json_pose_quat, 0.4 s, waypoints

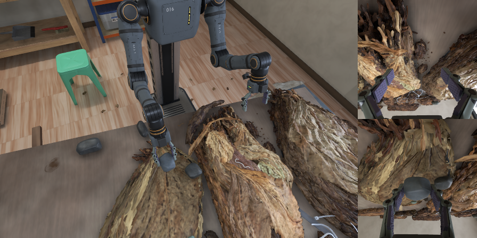R 663 -271 118, 49 0 -87, 1 100 1, 59. L 591 216 161, 37 0 -93, 0 100 0, 106. Camera 955 -349 896, -50 22 -84, 39 92 2
{"right": {"position": [0.663, -0.271, 0.118], "rotation": [0.252, 0.004, 0.968, 0.003], "gripper": 0.059}, "left": {"position": [0.591, 0.216, 0.161], "rotation": [0.187, 0.000, 0.982, 0.002], "gripper": 0.106}}

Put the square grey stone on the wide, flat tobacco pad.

{"right": {"position": [0.763, -0.289, 0.093], "rotation": [0.258, 0.016, 0.966, -0.005], "gripper": 0.043}, "left": {"rotation": [0.187, 0.000, 0.982, 0.001]}}
